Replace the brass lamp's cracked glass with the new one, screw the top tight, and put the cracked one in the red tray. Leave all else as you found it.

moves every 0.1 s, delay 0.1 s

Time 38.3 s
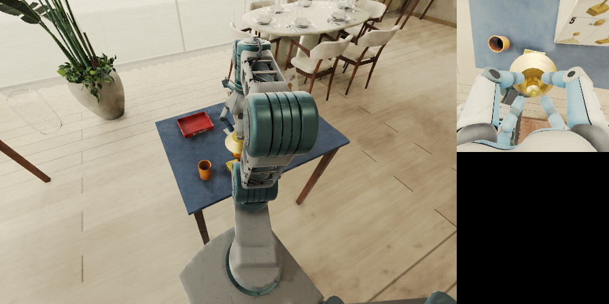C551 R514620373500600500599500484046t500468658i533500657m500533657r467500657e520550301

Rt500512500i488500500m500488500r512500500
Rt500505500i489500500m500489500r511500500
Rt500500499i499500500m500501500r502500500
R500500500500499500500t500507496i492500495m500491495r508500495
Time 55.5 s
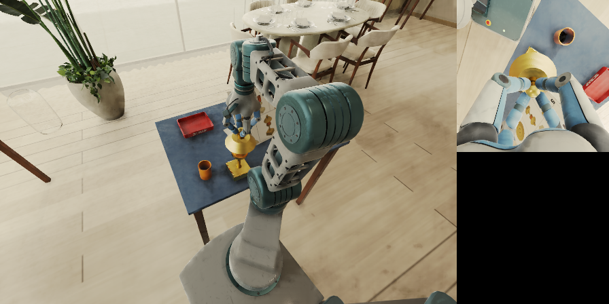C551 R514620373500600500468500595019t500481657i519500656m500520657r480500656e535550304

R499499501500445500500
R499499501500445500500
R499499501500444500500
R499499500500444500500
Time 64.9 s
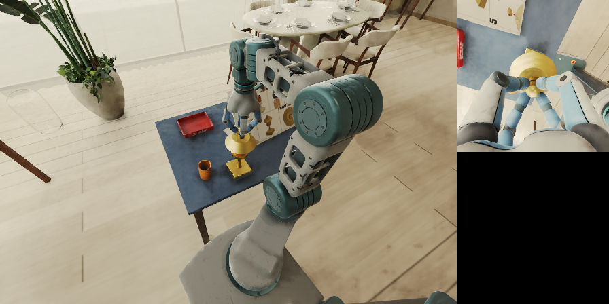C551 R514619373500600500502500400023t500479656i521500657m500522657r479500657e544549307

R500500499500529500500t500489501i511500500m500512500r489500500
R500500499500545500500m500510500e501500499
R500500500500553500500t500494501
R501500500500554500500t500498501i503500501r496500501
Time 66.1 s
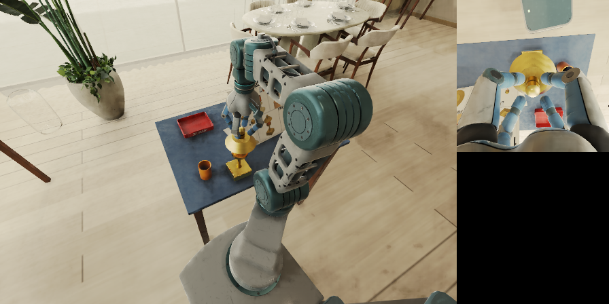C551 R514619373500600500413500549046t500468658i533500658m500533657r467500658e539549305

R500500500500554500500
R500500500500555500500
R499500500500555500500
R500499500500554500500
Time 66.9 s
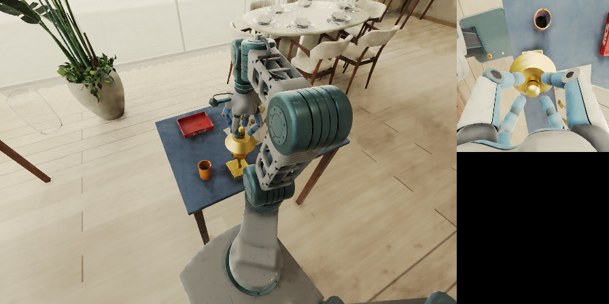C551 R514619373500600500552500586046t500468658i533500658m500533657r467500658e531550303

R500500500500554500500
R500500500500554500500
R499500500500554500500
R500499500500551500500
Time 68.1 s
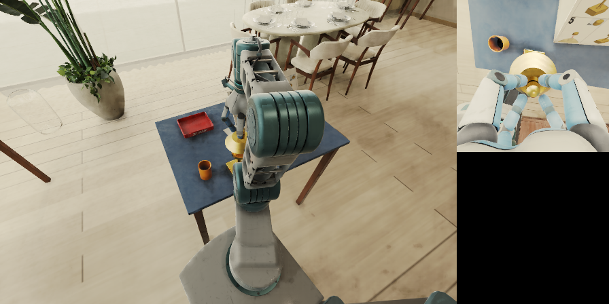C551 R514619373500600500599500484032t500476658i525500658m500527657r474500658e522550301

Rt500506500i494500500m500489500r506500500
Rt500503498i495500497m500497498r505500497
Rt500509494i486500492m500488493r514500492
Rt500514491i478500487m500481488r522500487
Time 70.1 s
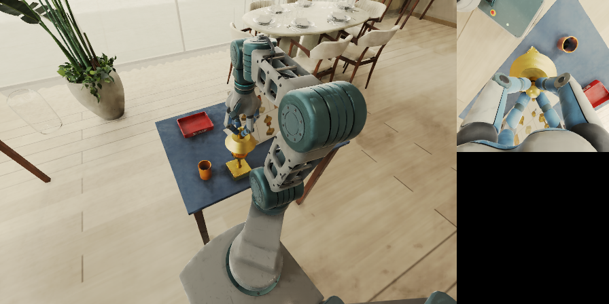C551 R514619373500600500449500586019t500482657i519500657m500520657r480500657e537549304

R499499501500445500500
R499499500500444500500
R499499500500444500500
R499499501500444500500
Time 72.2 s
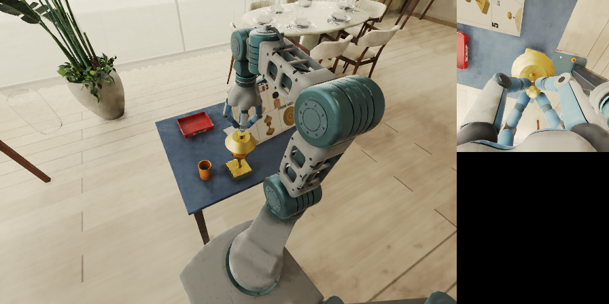C551 R515613373500600500497500400020t500482657i519500657m500521657r480500657e544549307

R537505515500507499500t500512494i480499489m500482491r520499489
R540515515500507499500t500513493i478499487m500480489r522499487
R539520515500507500500i478499487r522499487
R536525514500507500500i478499487r522499488
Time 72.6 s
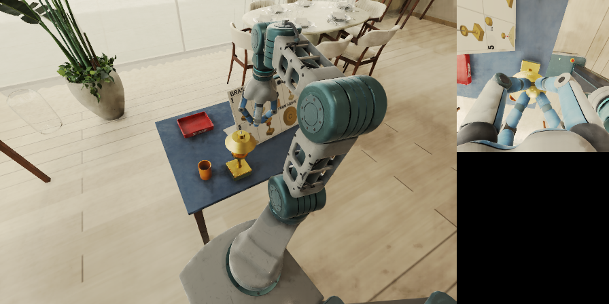C551 R530613379500600500487500401020t500482657i519500657m500521657r480500657e545549308

R533528513500507500500i478499487r522499488
R530531512501507499500e510502511
R528534511501507499500
R525540509501507500500
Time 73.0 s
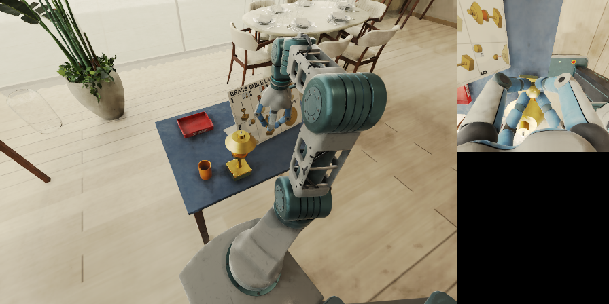C551 R544625384500600499477499403019t500482657i519500657m500520656r480500657e549550313

R522544509501507500500
R518545507501507500500
R515546505501507499500
R512548504501507499500
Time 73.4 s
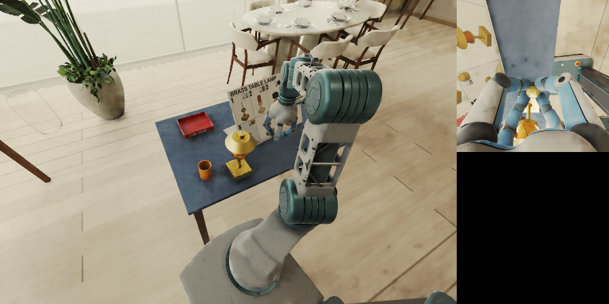C551 R554643388499600500467499406019t500482657i519500657m500520656r480500657e552552321

R509550504500507500500
R507550503500508500500
R504549502501507500500i478499488r522499488
R501542501501507499500i478499488r522499488
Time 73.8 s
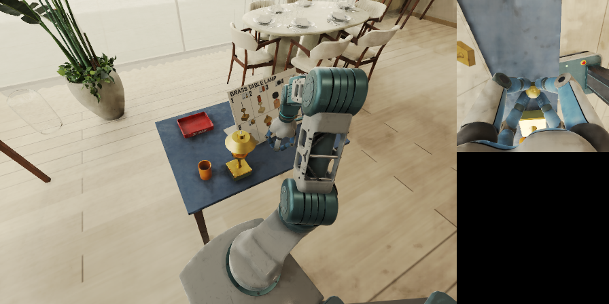C551 R558665390500600499457499410019t500482657i519500657m500520656r480500657e554557332

R500534500501507499500i478499487r522499488
R500525500501507500500i478499487r522499488
R500517500501507500500i478499487r522499488
R500508500i478499488r522499488
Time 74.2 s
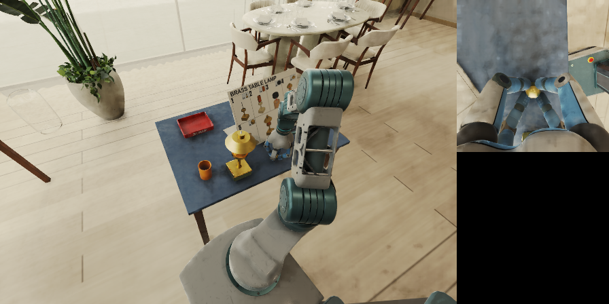C551 R559680390500600499448499415019t500482657i519500657m500520656r480500657e555562341

Ri478499488r522499488
Ri478499487r522499488
Ri478499487r522499488
R500500500t500510495i483499491m500485492r517499491
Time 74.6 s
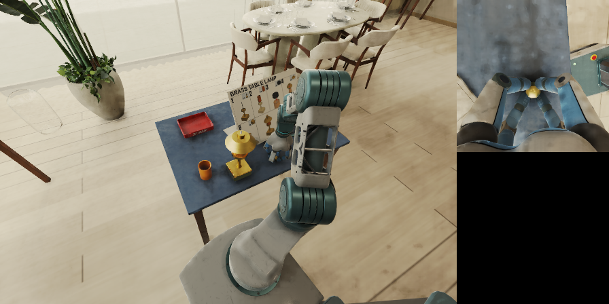C551 R559682390500600500445500417019t500482657i519500657m500520656r480500657e555563342

Rt500503499i494500498m500495498r506500498
R500499500t500499500i501500500m500501500r499500500
R500498500t500497500i503500500m500503500r497500500
R500496500t500495500i505500500m500505500r495500500
R500489500t500487500i513500500m500513500r488500500
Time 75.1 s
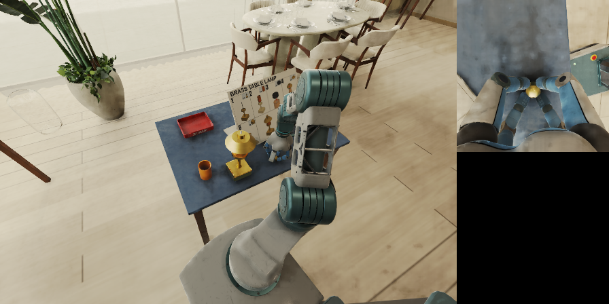C551 R559682390500600500445500416025t500479657i522500658m500523657r478500657e555563342

R499479500t500489500i511500500m500510500r490500500
R499466499t500493500i507500500m500506501
R499455499r498500500
R497449499
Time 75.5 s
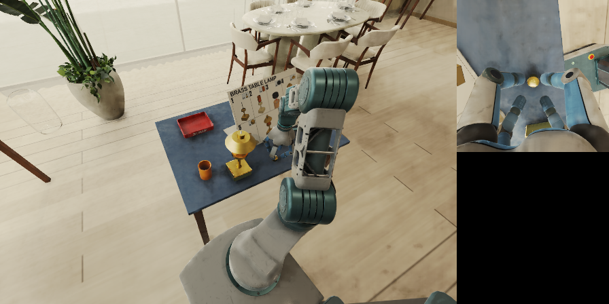C551 R559671390500600501445501417046t500468657i532500658m500533657r468500657e554559336

R495448498
R492451498e498491475
R491453497
R488453495
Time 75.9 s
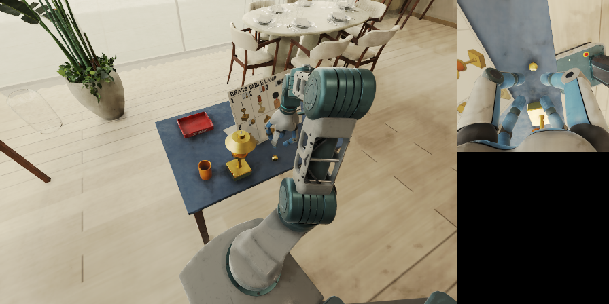C551 R556649389500600501445501417046t500468657i532500658m500533658r468500657e553553325

R483453494
R480457493
R479462492
R475465490
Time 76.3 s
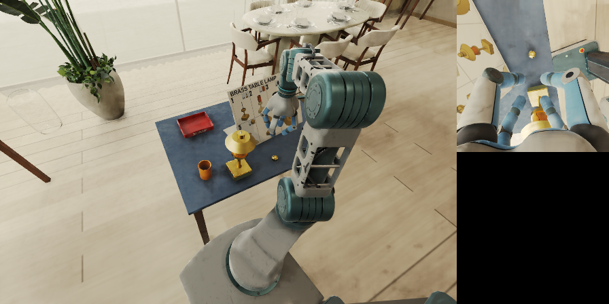C551 R550630386500600501445501417046t500468657i532500658m500533658r468500657e550550316

R470467489
R466471487
R463476486
R460480485
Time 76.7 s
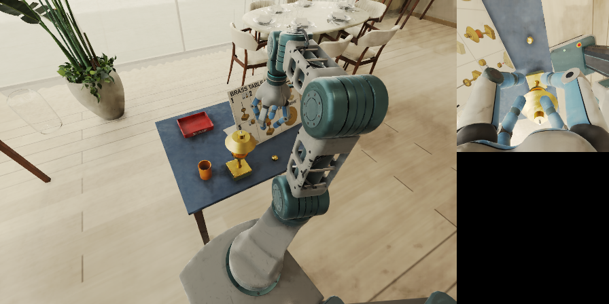C551 R537617381500600501445501417046t500468657i532500658m500533658r468500657e547549310

R459485485
R461491485
R465497486
R474504490
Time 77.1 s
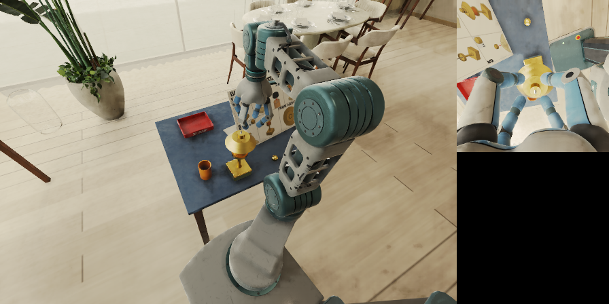C551 R520611375500600501445501417046t500468657i532500658m500533658r468500657e544549307

R484510494
R493508497
R498503499
hold
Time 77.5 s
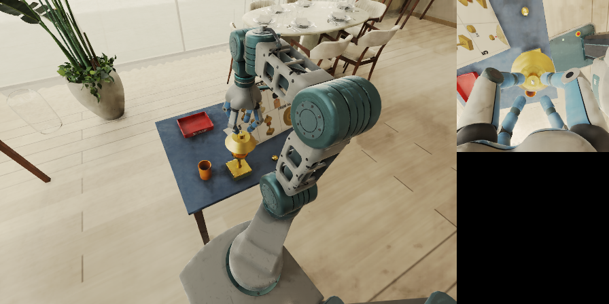C551 R514614373500600500445500416046t500468657i532500658m500533658r468500657e543549306

hold
hold
hold
R500507500
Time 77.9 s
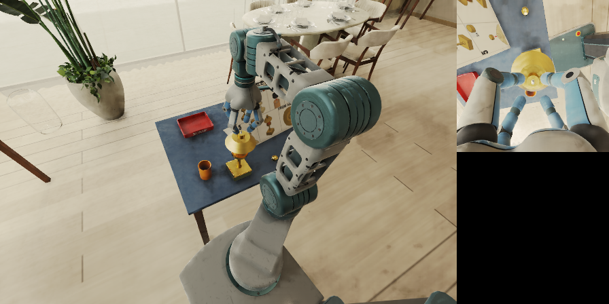C551 R514614373500600500445500417046t500468657i532500658m500533658r468500657e543549306

R500515500
R500519500
R500518500
R500515500
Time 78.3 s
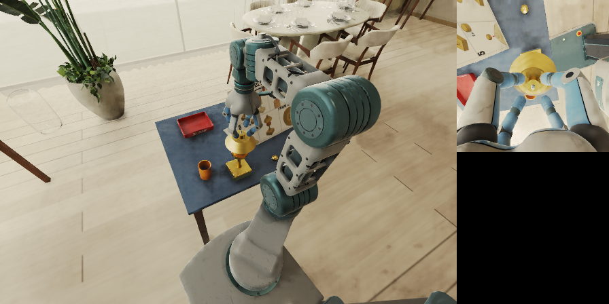C551 R514620373500600500445500417046t500468657i532500658m500533658r468500657e543549307

R500511500
R500506500
hold
hold
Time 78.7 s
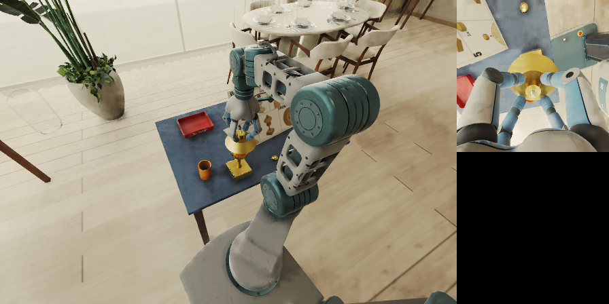C551 R514624373500600500445500416046t500468657i532500658m500533658r468500657e543549307

Rt500505500i494500500m500493500r506500500
Rt500511500i488500500m500487500r512500500
Rt500511500i488500500m500487500r512500500
Rt500512500i487500500m500487500r512500500
Rt500502500i496500499m500496499r503500499
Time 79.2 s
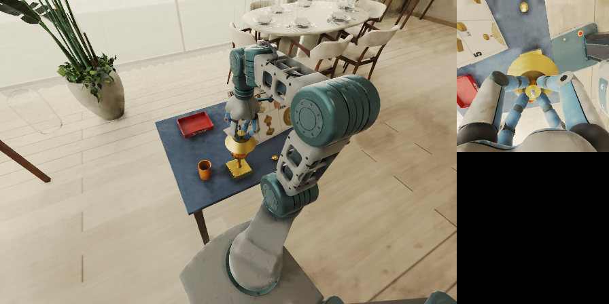C551 R514624373500600500445500416024t500478657i522500658m500522658r478500658e543549307

Rt500504497i490500494m500490494r509500495
Rt500509493i483500489m500483489r516500490
Rt500512493i479500488m500479488r520500489
Ri481500489m500481489r518500490
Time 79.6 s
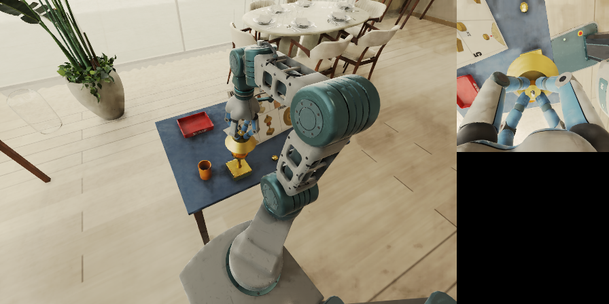C551 R514624373500600500445500417021t500480656i520500657m500520657r480500657e543549307

Rt500509496i484500492m500484492r515500492
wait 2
R500490500
R500479500
R500465500
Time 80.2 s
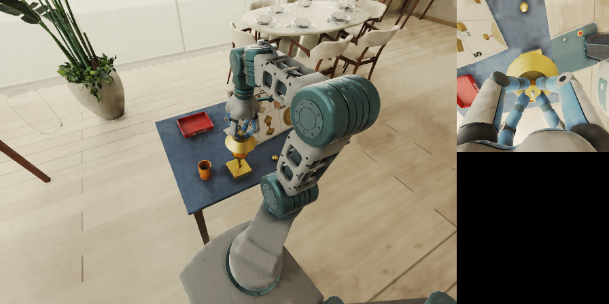C551 R514623373500600500445500416021t500480656i520500657m500520657r480500657e543549307

R499456500i483500491m500483491r517500491
R497454502
R494459505t500511495i480500490m500480489r519500490
R488473513t500513494i478500488m500478487r521500488
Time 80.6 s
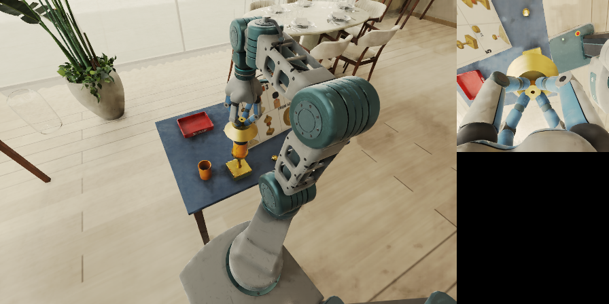C551 R514606373500600501445500416021t500480656i520500657m500520657r480500656e542549307

R481487520i477500487m500477486r522500487
R475503526
R472515528m500477487
R472524529
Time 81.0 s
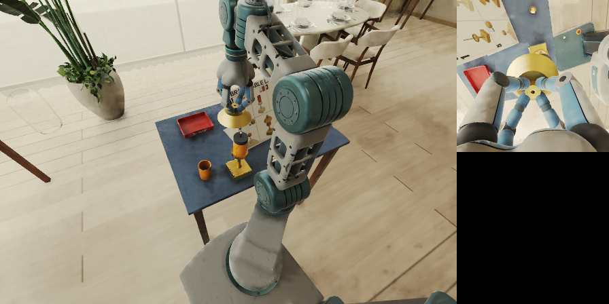C551 R506600381500600500445500417020t500480656i520500657m500519657r481500656e535549316

R473528528
R473534527
R474539525
R477544523
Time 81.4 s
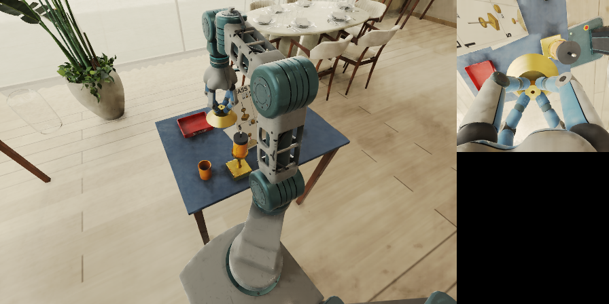C551 R495612393500600499445500416020t500480656i520500657m500519657r481500656e526551328

R480547521
R484550517
R486552514
R489554511
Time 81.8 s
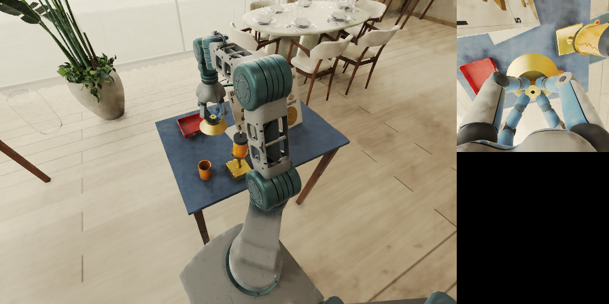C551 R486632402500600499445500416020t500480656i520500657m500519657r481500656e519555339

R492555509
R494554506
R496552504
R498546502
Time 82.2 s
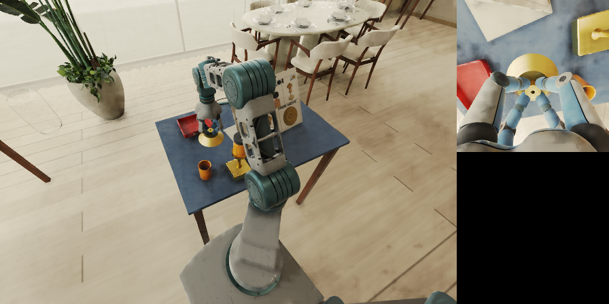C551 R482655406500600499445500416020t500480656i520500657m500519657r481500656e513561348

R499538501
R500528500
R501519499
R501509499
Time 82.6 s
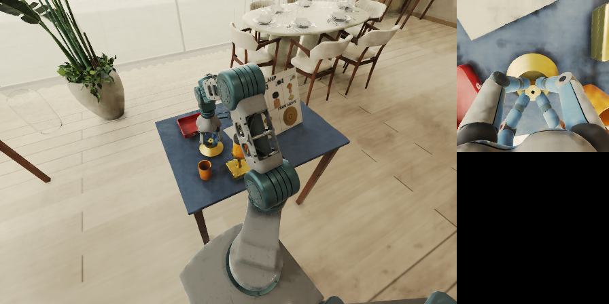C551 R481672407500600500445500416020t500480656i520500657m500519657r481500656e510567354

hold
hold
R500499500t500510495i482500491m500483491r517500491
Rt500503498i494500497m500494497r506500497
R500498500t500499500i501500500m500501500r499500500
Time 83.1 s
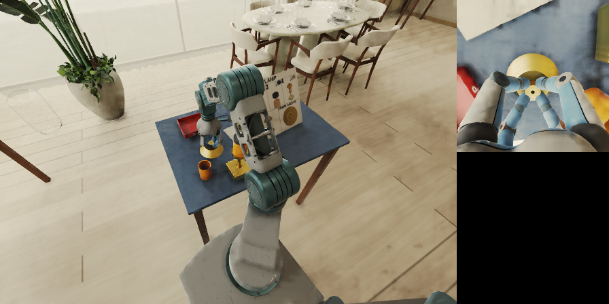C551 R481674407500600500445500417020t500480656i520500657m500519657r480500656e509567354

R500496500t500497500i503500500m500503500r497500500
R500487500t500495500i505500500m500505500r495500500
R500476500t500481501i519500500m500519500r482500500
R501461499t500475501i526500500m500526500r474500500
